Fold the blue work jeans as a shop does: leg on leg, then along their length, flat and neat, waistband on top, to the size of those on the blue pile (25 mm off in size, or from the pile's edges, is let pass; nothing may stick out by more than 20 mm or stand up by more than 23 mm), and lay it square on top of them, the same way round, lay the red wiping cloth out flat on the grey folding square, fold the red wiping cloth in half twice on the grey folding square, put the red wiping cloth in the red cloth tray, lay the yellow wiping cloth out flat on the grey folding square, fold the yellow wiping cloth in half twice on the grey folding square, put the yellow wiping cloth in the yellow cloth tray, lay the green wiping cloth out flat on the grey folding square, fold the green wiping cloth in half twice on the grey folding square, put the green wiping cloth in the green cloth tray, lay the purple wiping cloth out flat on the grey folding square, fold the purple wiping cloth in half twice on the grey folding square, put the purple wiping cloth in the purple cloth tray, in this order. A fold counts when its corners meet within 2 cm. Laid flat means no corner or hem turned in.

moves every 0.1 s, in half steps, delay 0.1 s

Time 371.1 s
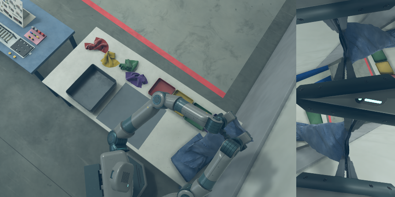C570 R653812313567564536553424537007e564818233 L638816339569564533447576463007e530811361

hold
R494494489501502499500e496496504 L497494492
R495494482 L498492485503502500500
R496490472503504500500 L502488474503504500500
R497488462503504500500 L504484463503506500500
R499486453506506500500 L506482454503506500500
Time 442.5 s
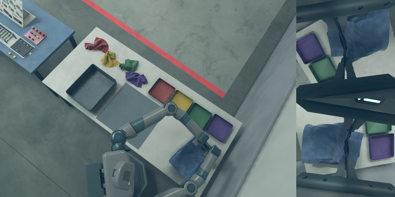C570 R645991309504599510578491562007e585912239 L626991333506600507422509438007e555902377

R494496495 L498496496
R494496492 L498496493
hold
hold
hold
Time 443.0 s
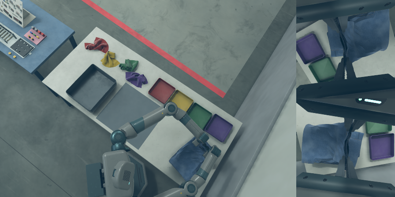C570 R645991308504599510578491562007e585912238 L626991332506600507422509438007e555902376

hold
hold
R495496493 L497498494
R494496489 L495498490 B501501501
R492496482 L495498485 B503503502
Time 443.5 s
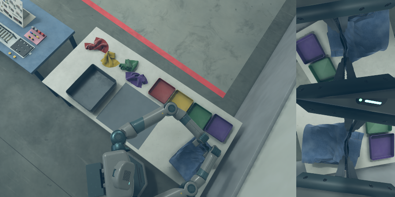C570 R645991308504599510578491562007e585912238 L626991332506600507422509438007e555902376

R492496476 L495496479500502500500 B504504504
R492498471499502501500 L495498473 B505505504
R489498465 L491498468 B506506505
R485496457500504500500 L491496459500502500500 B508507506
